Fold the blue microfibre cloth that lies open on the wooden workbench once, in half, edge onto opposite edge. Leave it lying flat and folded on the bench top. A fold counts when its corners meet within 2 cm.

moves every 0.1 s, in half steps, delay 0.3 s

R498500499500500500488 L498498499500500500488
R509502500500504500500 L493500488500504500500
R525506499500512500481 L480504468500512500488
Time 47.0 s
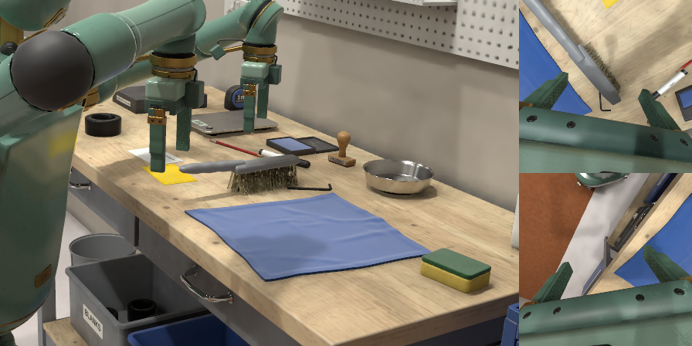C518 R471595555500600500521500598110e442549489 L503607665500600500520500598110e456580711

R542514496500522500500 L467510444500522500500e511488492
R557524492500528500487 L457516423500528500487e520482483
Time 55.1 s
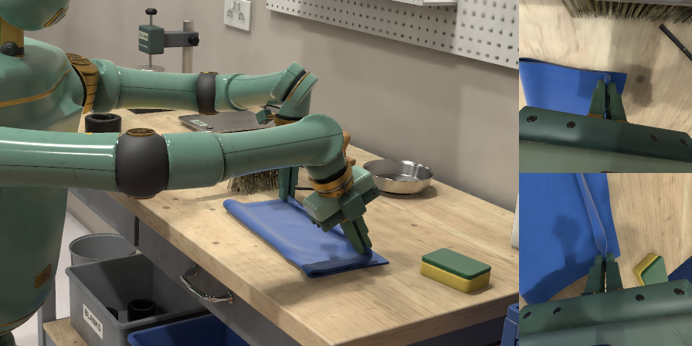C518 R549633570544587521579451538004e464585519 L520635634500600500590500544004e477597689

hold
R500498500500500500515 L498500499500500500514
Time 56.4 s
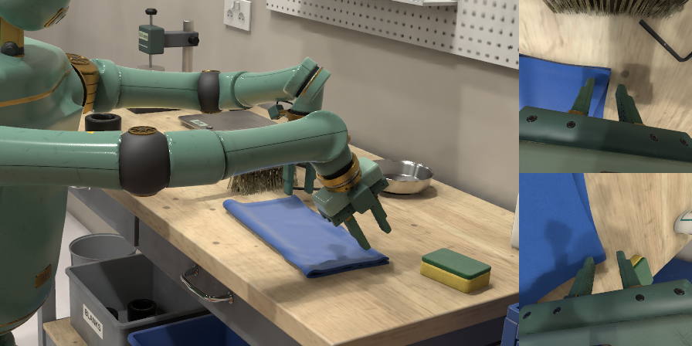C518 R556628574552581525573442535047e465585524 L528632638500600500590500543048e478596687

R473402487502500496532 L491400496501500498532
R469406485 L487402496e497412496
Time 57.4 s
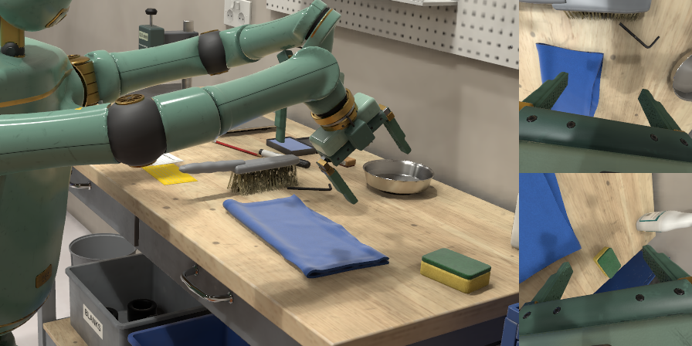C518 R553602572557577528569436534109e463573517 L529606639500600500590500543110e479575685

hold
hold
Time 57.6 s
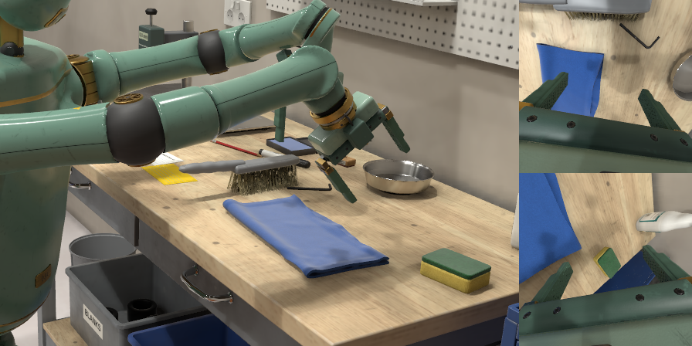C518 R553602572557577528569436534109e462573517 L529606639500600500590500543110e479575685

hold
hold
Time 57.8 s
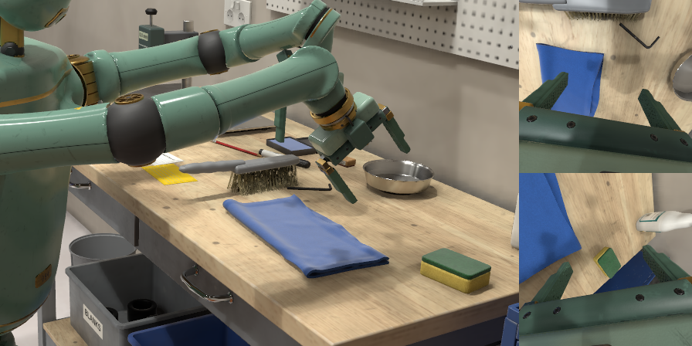C518 R553602572557577528569436534109e463573517 L529606639500600500590500543110e479575685

hold
hold
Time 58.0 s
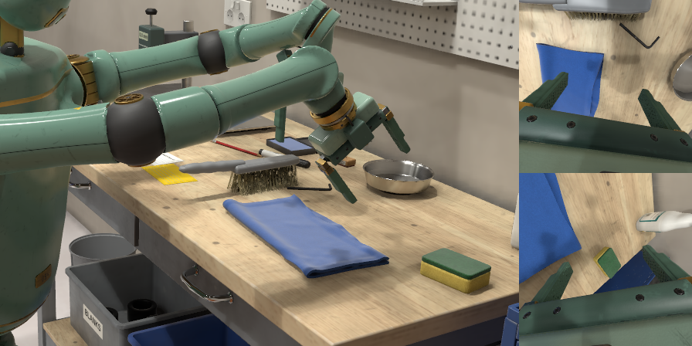C518 R553602572557577528569436534109e463573517 L529606639500600500590500543110e479575685

hold
hold
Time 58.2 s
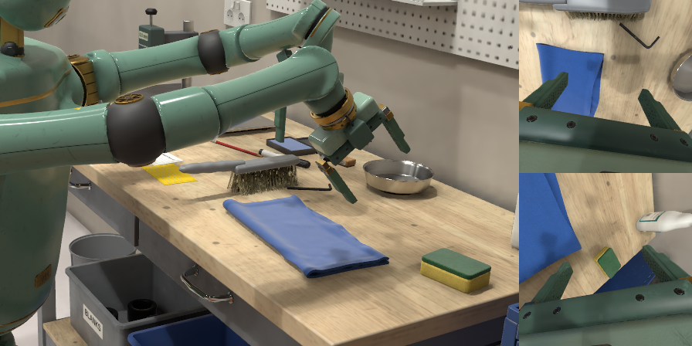C518 R553602572557577528569436534109e463573517 L529606639500600500590500543110e479575685

done
